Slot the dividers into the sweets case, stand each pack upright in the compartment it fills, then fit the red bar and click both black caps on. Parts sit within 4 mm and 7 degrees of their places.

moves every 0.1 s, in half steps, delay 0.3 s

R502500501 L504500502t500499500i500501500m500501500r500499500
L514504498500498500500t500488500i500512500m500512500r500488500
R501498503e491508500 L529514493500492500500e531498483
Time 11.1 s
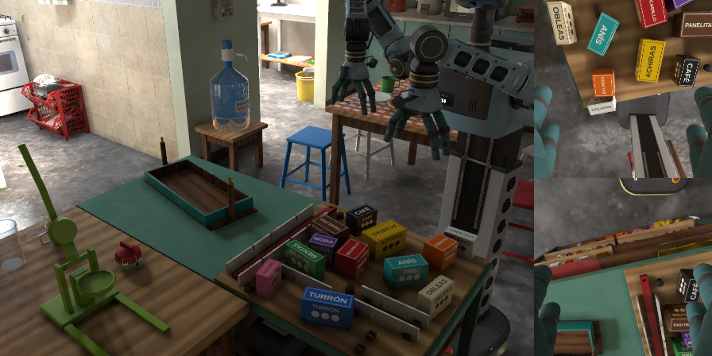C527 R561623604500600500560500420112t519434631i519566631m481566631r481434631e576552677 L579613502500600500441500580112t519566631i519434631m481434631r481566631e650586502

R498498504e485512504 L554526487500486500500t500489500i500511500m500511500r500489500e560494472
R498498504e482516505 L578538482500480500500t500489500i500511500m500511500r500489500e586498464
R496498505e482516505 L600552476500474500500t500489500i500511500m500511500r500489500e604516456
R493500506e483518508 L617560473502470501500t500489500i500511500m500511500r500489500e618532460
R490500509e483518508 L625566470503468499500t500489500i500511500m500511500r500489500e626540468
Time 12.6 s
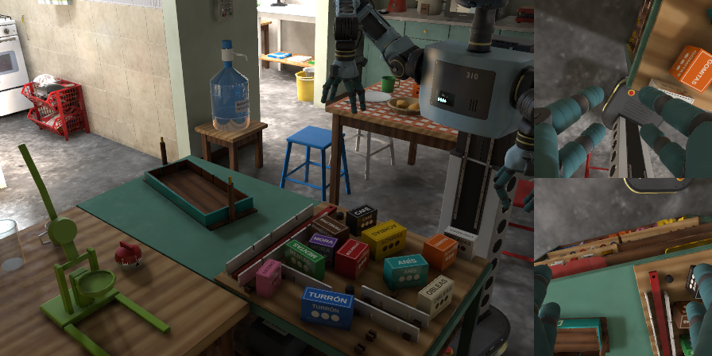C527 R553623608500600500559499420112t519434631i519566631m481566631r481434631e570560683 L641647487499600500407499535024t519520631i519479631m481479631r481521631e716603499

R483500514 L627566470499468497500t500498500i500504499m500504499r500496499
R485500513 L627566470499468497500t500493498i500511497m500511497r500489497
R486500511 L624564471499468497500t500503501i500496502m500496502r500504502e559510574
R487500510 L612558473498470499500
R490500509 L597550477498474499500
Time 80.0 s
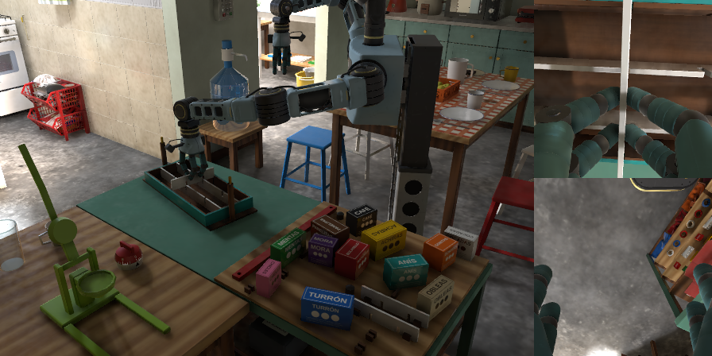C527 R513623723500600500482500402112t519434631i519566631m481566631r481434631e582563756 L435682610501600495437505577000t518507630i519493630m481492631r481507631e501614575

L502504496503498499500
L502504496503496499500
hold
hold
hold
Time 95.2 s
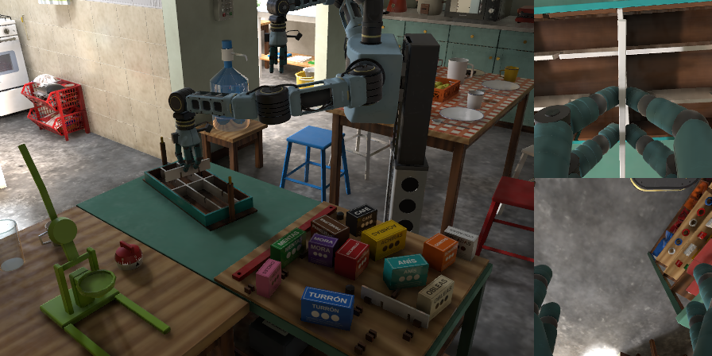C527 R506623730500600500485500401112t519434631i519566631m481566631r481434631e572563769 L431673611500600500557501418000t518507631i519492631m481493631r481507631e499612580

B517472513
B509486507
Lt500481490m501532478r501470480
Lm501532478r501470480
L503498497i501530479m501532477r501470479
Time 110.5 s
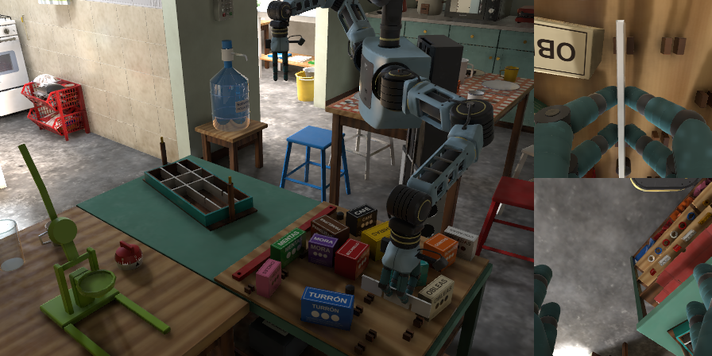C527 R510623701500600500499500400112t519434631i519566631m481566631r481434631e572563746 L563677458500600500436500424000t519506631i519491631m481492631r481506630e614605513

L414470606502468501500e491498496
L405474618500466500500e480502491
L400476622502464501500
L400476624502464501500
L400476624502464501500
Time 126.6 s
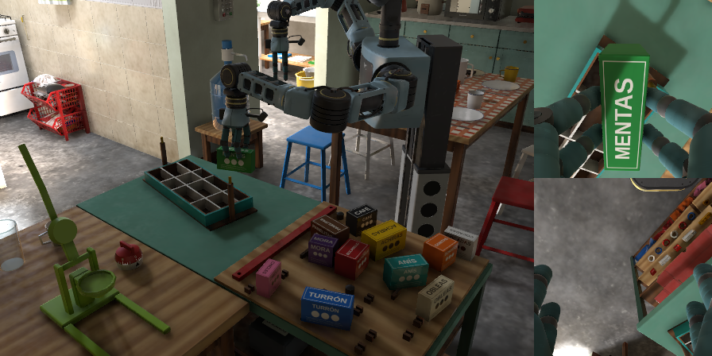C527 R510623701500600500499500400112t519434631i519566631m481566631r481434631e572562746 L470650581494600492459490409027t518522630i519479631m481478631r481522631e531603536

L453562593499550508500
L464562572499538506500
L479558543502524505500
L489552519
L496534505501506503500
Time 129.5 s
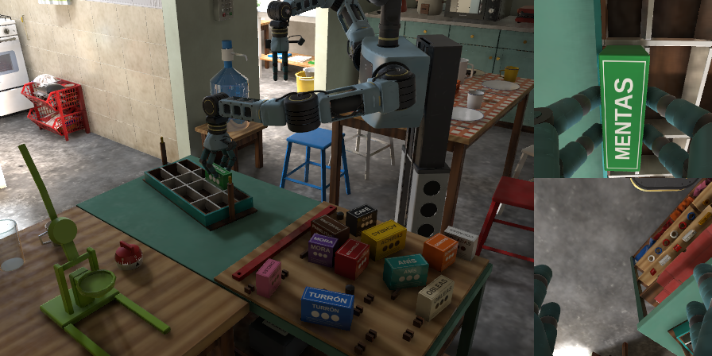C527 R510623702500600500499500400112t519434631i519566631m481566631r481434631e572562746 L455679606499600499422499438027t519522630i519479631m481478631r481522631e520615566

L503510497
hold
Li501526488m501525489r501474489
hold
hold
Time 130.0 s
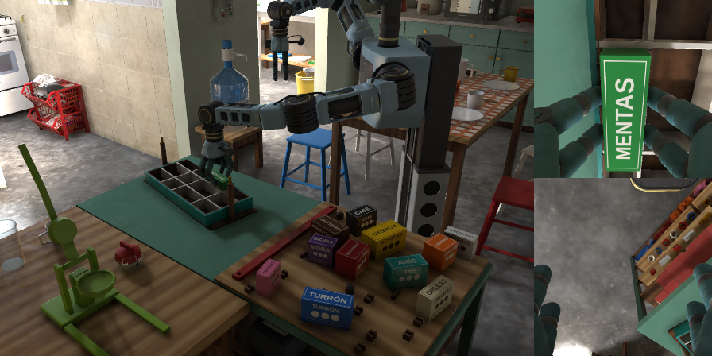C527 R510623701500600500499500400112t519434631i519566631m481566631r481434631e572562746 L455683606501600500422500438027t519523631i519479631m481479630r481522631e520617567

Lt500492498i501513496m501513496r501487496
L503498499t501500500i500499500m500501500r500501500
Lt500502500i500498500m500498500r500502500
L503494499t500504500i500496500m500496500r500504500
L504478495t500510500i500489500m500489500r500510500
L507456488t500516500i500484500m500483500r500516500
L516436468500496500500t500511500i500487500m500487500r500512500
L527424444500494500500i500493500m500493500r500507500
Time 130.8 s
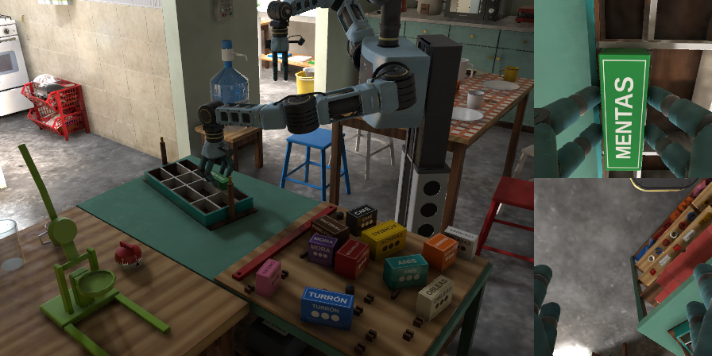C527 R510623701500600500499500400112t519434631i519566631m481566631r481434631e572562746 L455682606501600500422500438038t519528631i519474631m481474631r481527631e520616567

L540418415501490498500
L549414393501490498500
L556414383501488498500
L558422379501488498500
L558444377499486497500
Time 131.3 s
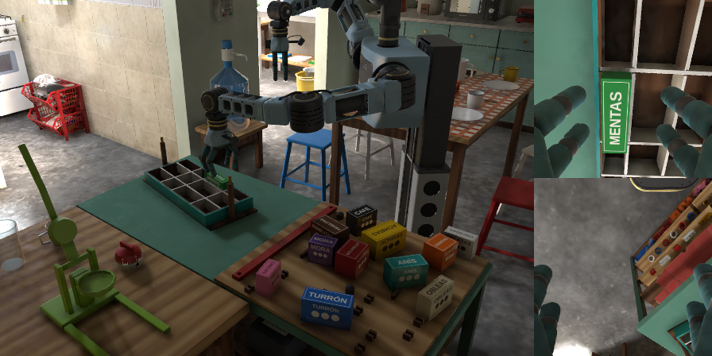C527 R510623701500600500499500400112t519434631i519566631m481566631r481434631e572562746 L461666593500600500425500434060t519539631i519462631m481462631r481538631e524610549

L560470373499486497500
L562494368499486497500
L565508362501486498500
L567516357501484498500
L568518355499484497500
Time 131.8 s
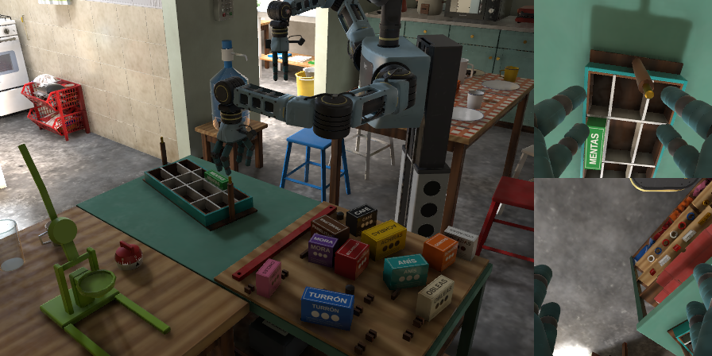C527 R510623701500600500499500400112t519434631i519566631m481566631r481434631e572562746 L473656566499600500432500427060t519539631i519462631m481462631r481539631e540606526

L568518355499484497500
L567518357499484497500
L567518357498484499500
L567518357498486499500
L566518359498486499500
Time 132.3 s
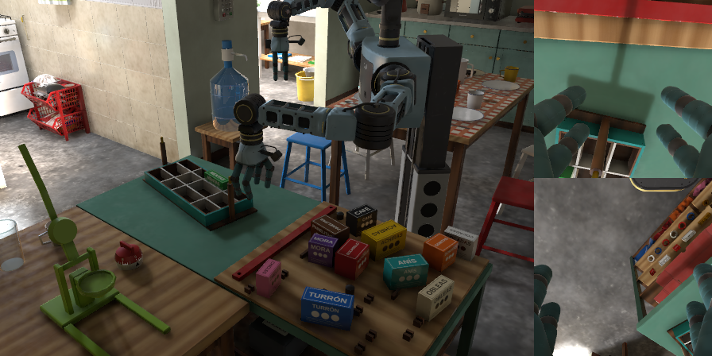C527 R510623701500600500499500400112t519434631i519566631m481566631r481434631e572562746 L488660534500600501441501419060t519539631i519462631m481462631r481539631e562607512

L568518360498484499500
L568516360498484499500
L568516360498484499500
L566516359499484502500
L566518359497484501500
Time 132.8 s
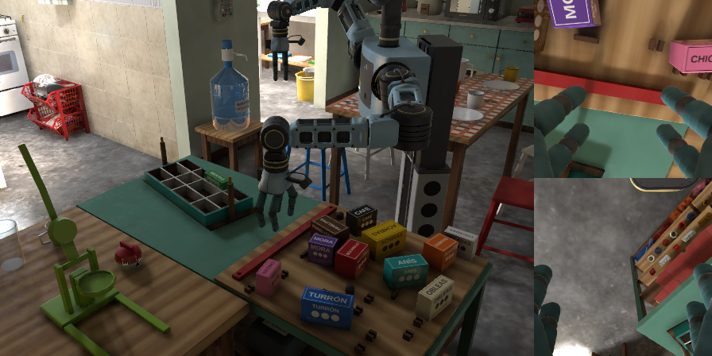C527 R510623701500600500499500400112t519434631i519566631m481566631r481434631e572562746 L504664500500600501452501412060t519539631i519462631m481462631r481539631e579605508

L566516361497486501500
L563516366498486499500
L557514381497486501500
L550512397497488501500
L539508421496490500500
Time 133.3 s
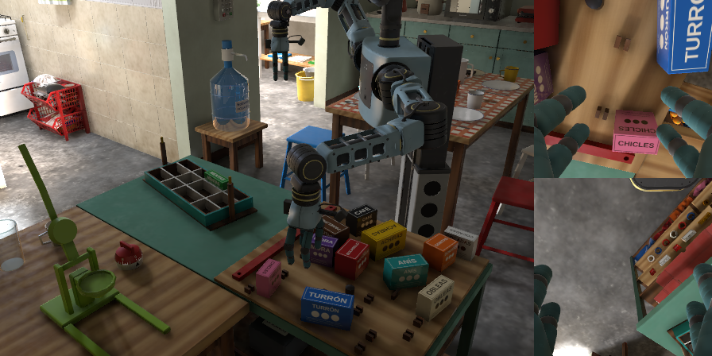C527 R510623701500600500499500400112t519434631i519566631m481566631r481434631e572562746 L517668472500600501461501408060t519539631i519462631m481462631r481539631e584604507

L527504444
L516502470
hold
hold
hold
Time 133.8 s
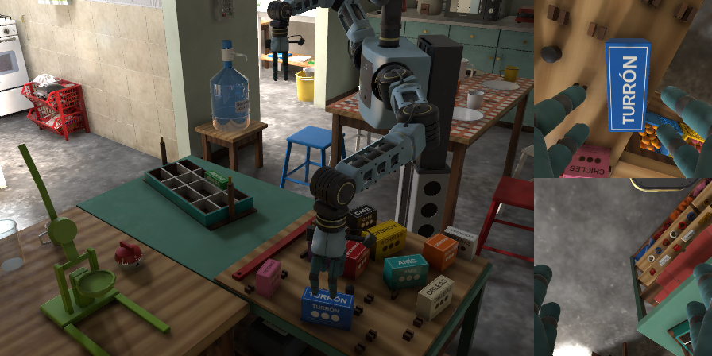C527 R510623701500600500499500400112t519434631i519566631m481566631r481434631e572562746 L525670455500600500467500406060t519539631i519462631m481462631r481539631e580606508

L502498501
hold
L501508503
L498524504500498500500
L498542504
L500554504
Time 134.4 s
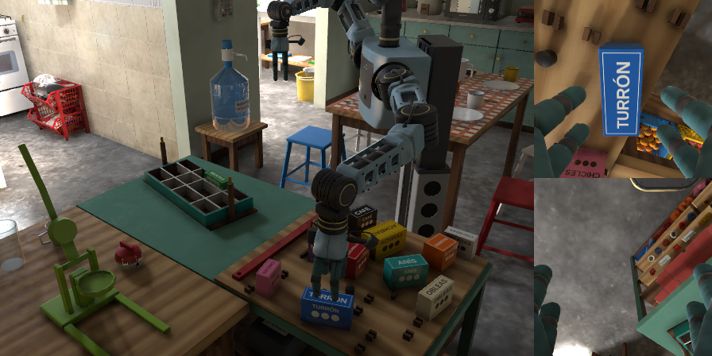C527 R510623701500600500499500400112t519434631i519566631m481566631r481434631e572562746 L526671454500600500467500406060t519539631i519462631m481462631r481539631e580606508

L501554503
L501544503
L502528501
L504512502
hold
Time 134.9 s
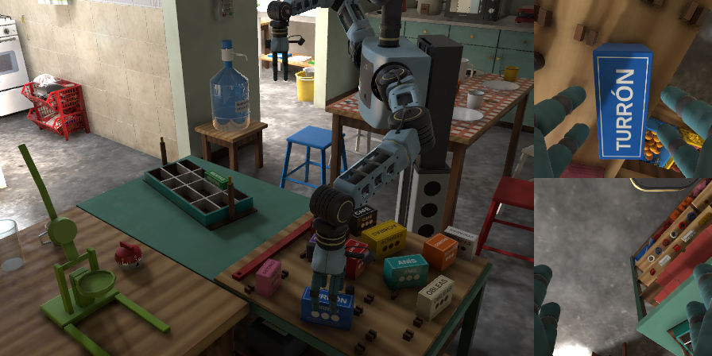C527 R510623701500600500499500400112t519434631i519566631m481566631r481434631e572562746 L525682454500600500468500405060t519539631i519462631m481462631r481539631e577608508

hold
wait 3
L502498505
L501496507
hold
hold
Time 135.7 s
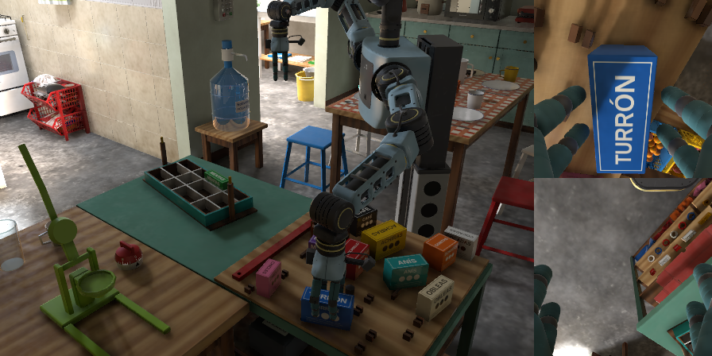C527 R510623701500600500499500400112t519434631i519566631m481566631r481434631e572562746 L525683455500600500468500405060t519539631i519462631m481462631r481539631e577609508

hold
Lt500495500i500504500m500505500r500495500
Lt500488500i500512500m500512500r500488500
Lt500488500m500512500r500488500
Lt500496500i500504500m500504500r500496500
Lt500497499i500506498m500506499r500494499
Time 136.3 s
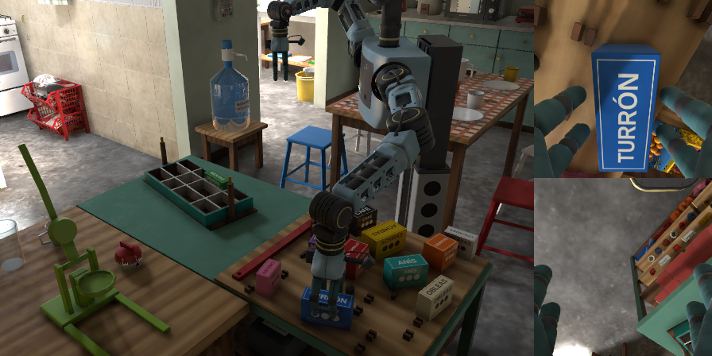C527 R510623701500600500499500400112t519434631i519566631m481566631r481434631e572562746 L525683455500600500468500405053t519534631i519465631m481466631r481535631e577608508

Lt500491498i500515496m500515496r500485496
Lt500484495i500525492m500525492r500476492
Li500524492m500524492r500476492
hold
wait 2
L502480501
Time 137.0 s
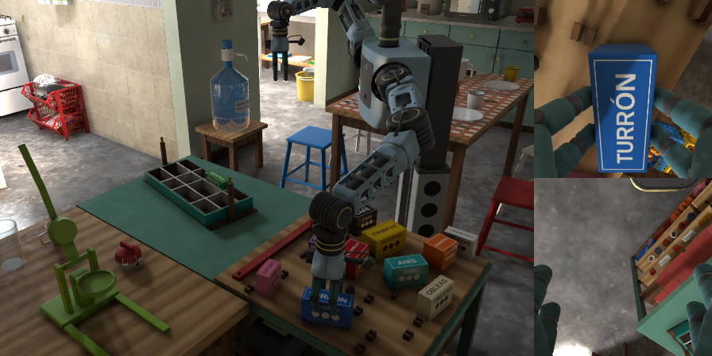C527 R510623701500600500499500400112t519434631i519566631m481566631r481434631e572562746 L525683455500600500468500405038t519527630i519472631m481473631r481527630e577608508

L501460503
L492440518500502500500
L480430541500506500500
L462428571499510502500
L445432596499514502500
L431444618498516504500
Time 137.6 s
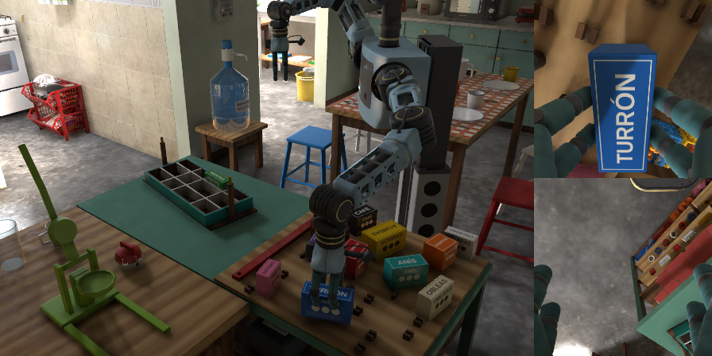C527 R510623701500600500499500400112t519434631i519566631m481566631r481434631e572562746 L524677456500600500467500405038t519527630i519472631m481473631r481527630e580606508

L424456628499518502500
L422464634499518502500
L421468636501518503500
L422470638500518504500
L422470638500520504500
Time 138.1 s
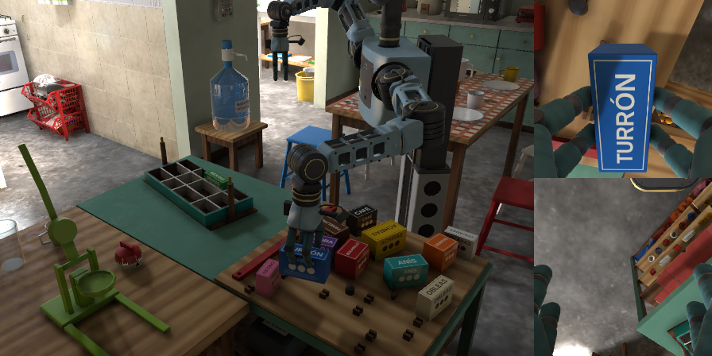C527 R510623701500600500499500400112t519434631i519566631m481566631r481434631e572562746 L510664478499600498457497410038t519527630i519472631m481473631r481527630e582604508

L422470638500520504500
L421470636500520504500e420508517
L421470636500518504500
L421468636500518504500
L423470635498518504500
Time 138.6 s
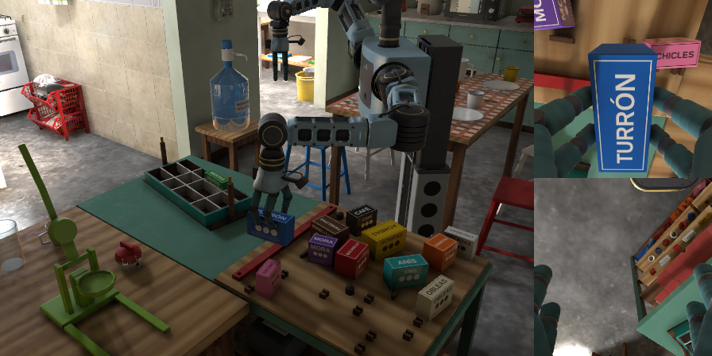C527 R510623701500600500499500400112t519434631i519566631m481566631r481434631e572562746 L492658508496600497445495417038t519527630i519472631m481473631r481527630e570607510

L423470635498518504500
L423470635500518504500
L423470635500518504500
L424470633500518504500
L426472629500518504500
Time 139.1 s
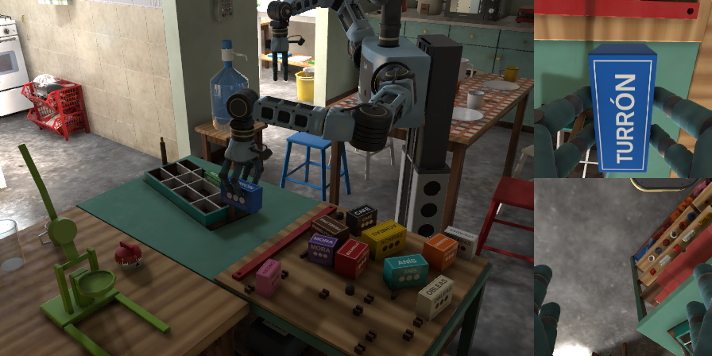C527 R510623701500600500499500400112t519434631i519566631m481566631r481434631e572562746 L474652537493600497434493425038t519527630i519472631m481473631r481527630e549608519

L433478617500518504500
L442484601500514504500
L456490579500512504500
L468494558500508504500
L481496533
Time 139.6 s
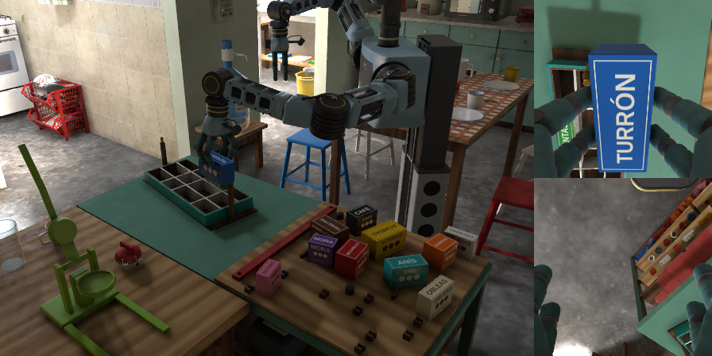C527 R510623701500600500499500400112t519434631i519566631m481566631r481434631e572562746 L457646565491600498425492435038t519527630i519472631m481473631r481527630e530606538

hold
hold
hold
hold
hold
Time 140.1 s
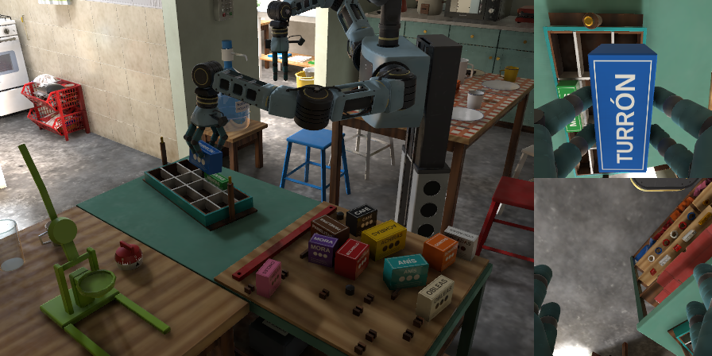C527 R510623701500600500499500400112t519434631i519566631m481566631r481434631e572562746 L451645575489599498422491438038t519527630i519472631m481473631r481527630e526605545

hold
L503500497
hold
hold
hold
hold
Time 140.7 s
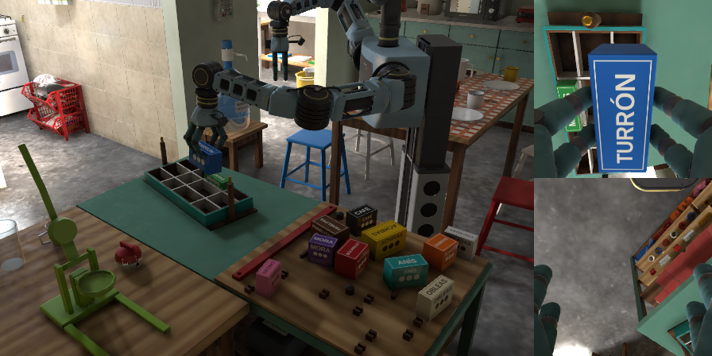C527 R510623701500600500499500400112t519434631i519566631m481566631r481434631e572562746 L451645575489599498422490438038t519527630i519472631m481473631r481527630e526605545

B506495500
B518485501
B530475502
B535470502
B534471502
B527478501
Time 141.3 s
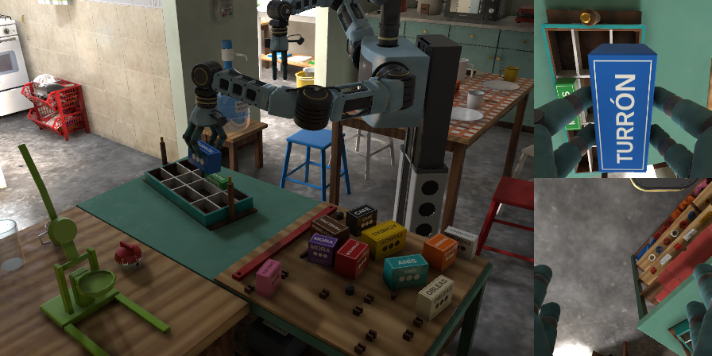C527 R507622703499600500499500400112t519434631i519566631m481566631r481434631e565562751 L448645577488599499422490438038t519527630i519472631m481473631r481527630e519605551

L515492491 B515488501
hold
hold
hold
hold
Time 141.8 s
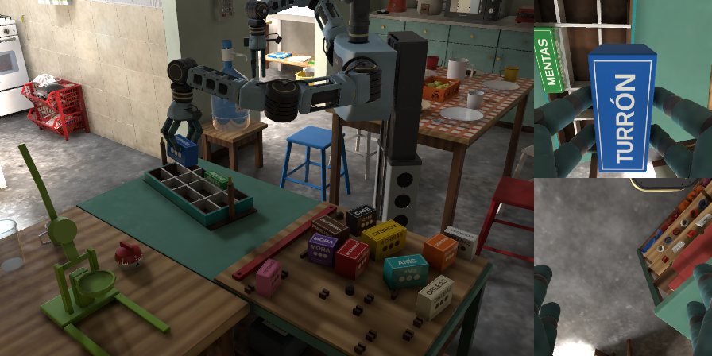C527 R490624717501600499499499400112t519434631i519566631m481566631r481434631e554562761 L432646590489599498422490438038t519527630i519472631m481473631r481527630e509605558

hold
hold
hold
hold
hold
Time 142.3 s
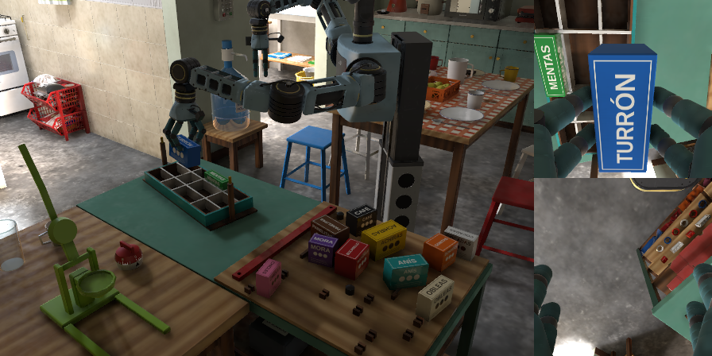C527 R491623716500600500500500400112t519434631i519566631m481566631r481434631e554562761 L433646589489599498422491438038t519527630i519472631m481473631r481527630e509605559

hold
hold
L502516501
L502536501
L502566501
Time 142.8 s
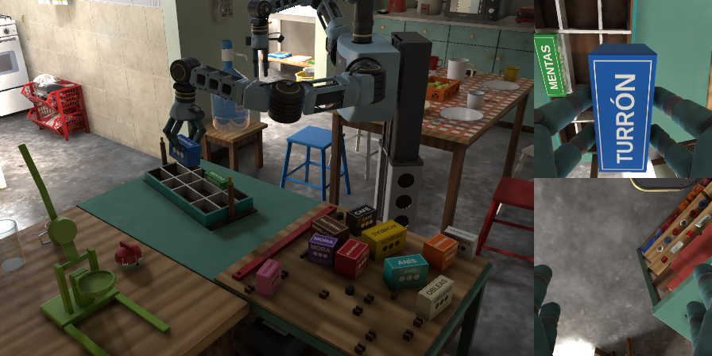C527 R492623716500600500500500400112t519434631i519566631m481566631r481434631e554562761 L434645588489599498422490438038t519527630i519472631m481473631r481527630e509605559

L501586503
L499592502497502501500
L499586502
L501570503
L502552501
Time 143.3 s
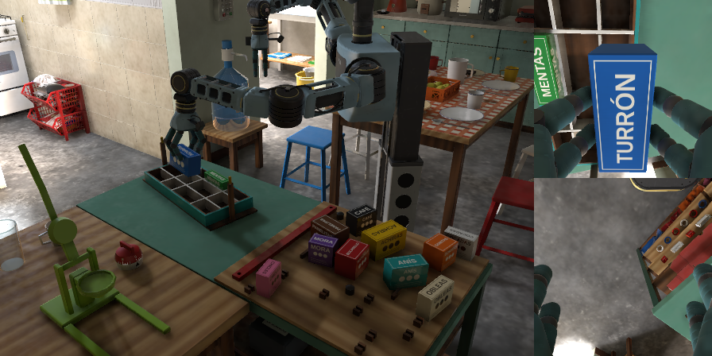C527 R492623716500600500500500400112t519434631i519566631m481566631r481434631e554562761 L433658589489599498422490438038t519527630i519472631m481473631r481527630e509611559

L504530502
hold
hold
L503498499
hold
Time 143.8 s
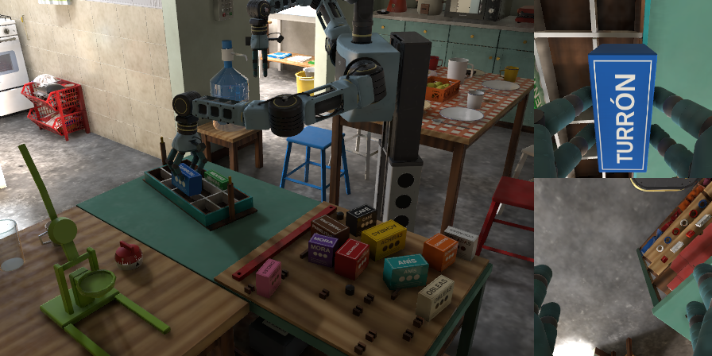C527 R492623716500600500500500400112t519434631i519566631m481566631r481434631e554562761 L433671589489599497422490439038t519527630i519472631m481473631r481527630e509616560

L503498499
L503506499
L503512499t500487497m500524492
L503516499
L504516500
L509510500
L513506499
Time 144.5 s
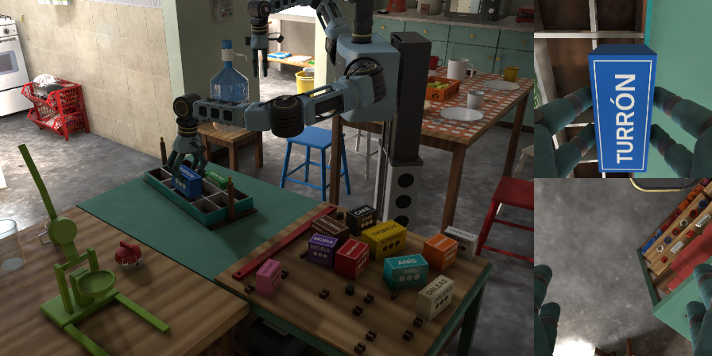C527 R492623716500600500500500400112t519434631i519566631m481566631r481434631e554562761 L433673589489599497422490439038t519527630i519472631m481473631r481527630e510616560

L510508498502500496500
L502516496502500490500
L493526497503500484500
L487530499504500482500
L491530500501500487500
